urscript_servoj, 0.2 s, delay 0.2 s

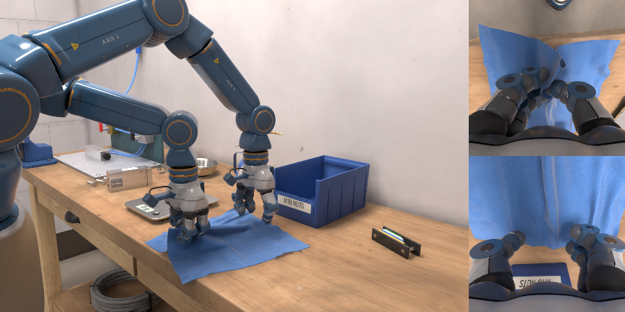R joints 24 50 -36 82 18 41 -94, 393 -558 49, -2 -2 -100, 80 60 -3, 58, tips 0 -40 116, 15 40 117, -15 40 117. L joints -54 102 39 37 -55 70 -52, 264 -412 48, 1 -3 -100, 72 69 -1, 0, tips 0 7 111, 17 -6 113, -17 -7 114. Torso joints 287. Camera -481 -541 385, 97 4 -23, 4 -100 0
servoj([0.4230, 0.8686, -0.6287, 1.4228, 0.3074, 0.7087, -1.6465]) # right
rq_move(127) # right
set_thumb([0.000, -0.040, 0.116]) # right
set_index([0.015, 0.040, 0.117]) # right
set_middle([-0.015, 0.040, 0.117]) # right
servoj([-0.9401, 1.7751, 0.6746, 0.6511, -0.9575, 1.2156, -0.9036]) # left
rq_move(255) # left
set_thumb([0.000, 0.007, 0.111]) # left
set_index([0.017, -0.006, 0.113]) # left
set_middle([-0.017, -0.007, 0.114]) # left
set_torso([0.287])

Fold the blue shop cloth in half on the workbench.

servoj([0.4173, 0.8451, -0.6309, 1.4602, 0.3026, 0.6936, -1.6537]) # right
set_thumb([0.000, -0.041, 0.116]) # right
set_middle([-0.015, 0.039, 0.117]) # right
servoj([-0.9525, 1.7584, 0.6812, 0.6296, -0.9451, 1.2463, -0.9154]) # left
set_thumb([0.000, 0.000, 0.106]) # left
set_index([0.015, 0.000, 0.109]) # left
set_middle([-0.016, 0.000, 0.109]) # left
